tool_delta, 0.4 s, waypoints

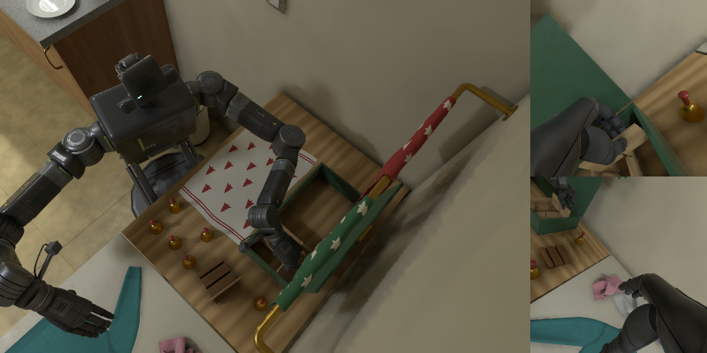R -382 990 69, 0 100 0, 90 0 -44, 96, tips 15 -12 123, 21 106 124, 4 106 125, -13 107 122, -28 104 102. L 140 1165 224, 8 99 -6, -71 10 70, 0, tips 15 -41 123, 23 -56 125, 6 -55 125, -10 -43 56, -22 -42 51. Base. Camera 2052, 6 91 41, 100 -7 0

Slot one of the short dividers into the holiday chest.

R500500500500500500500t500500500i500500500m500500500r500500500l500500500 L500501509t502482492i499509497m500509496r500500500l501500501 B500500500
